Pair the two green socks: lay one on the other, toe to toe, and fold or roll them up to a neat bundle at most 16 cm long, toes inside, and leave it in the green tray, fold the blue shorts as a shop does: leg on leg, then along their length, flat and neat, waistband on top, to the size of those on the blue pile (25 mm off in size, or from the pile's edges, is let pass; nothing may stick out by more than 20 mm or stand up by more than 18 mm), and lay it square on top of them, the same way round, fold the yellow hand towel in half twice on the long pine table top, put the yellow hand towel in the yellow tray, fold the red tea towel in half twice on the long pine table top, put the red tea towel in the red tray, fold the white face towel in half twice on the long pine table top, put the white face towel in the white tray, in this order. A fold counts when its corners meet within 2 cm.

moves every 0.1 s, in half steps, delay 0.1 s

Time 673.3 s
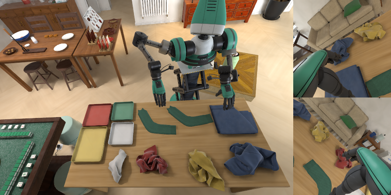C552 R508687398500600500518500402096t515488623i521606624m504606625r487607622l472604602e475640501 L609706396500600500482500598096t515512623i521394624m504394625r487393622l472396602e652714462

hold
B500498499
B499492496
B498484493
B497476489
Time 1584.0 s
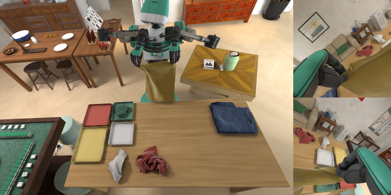C552 R471668464489597478458475413000t516544624i522548625m504552627r487547622l472549610e404636522 L531668465494593463514538592002t515462625i518445627m504445627r487453622l472451609e617665514

hold
hold
hold
hold
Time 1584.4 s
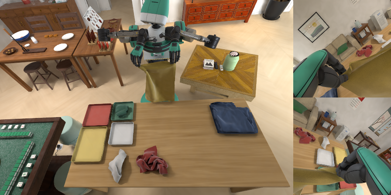C552 R471668464489597478458475413000t516544624i522548625m504552627r487547622l472549610e404636522 L531668465494593463514538592002t515462625i518445627m504445627r487453622l472451609e617665514

hold
hold
hold
hold
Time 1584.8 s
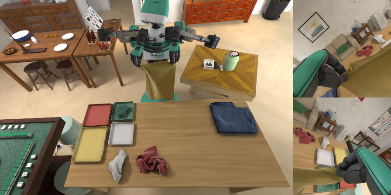C552 R471668464489597478458475413000t516544624i522548625m504552627r487547622l472549610e404636522 L531668465494593463514538592002t515462625i518445627m504445627r487453622l472451609e617665514

hold
hold
hold
hold
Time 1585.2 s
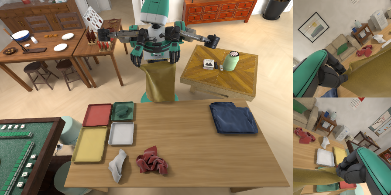C552 R471668464489597478458475413000t516544624i522548625m504552627r487547622l472549610e404636522 L531668465494593463514538592002t515462625i518445627m504445627r487453622l472451609e617665514

hold
hold
R499502496502500499500 L500502496
R499504492 L501506491
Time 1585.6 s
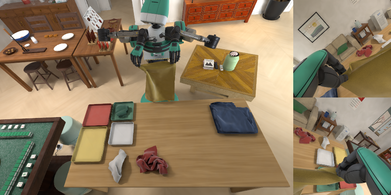C552 R471668464490597478458475413000t516544624i522548625m504552627r487547622l472549610e404636522 L531668465494593463514538591002t515462625i518445627m504445627r487453622l472451609e617665514

R500510483 L500510483502500499500
R499514475 L499514475
R498520467502500499500e505504492 L500520466
R498524460e507506491 L501524461
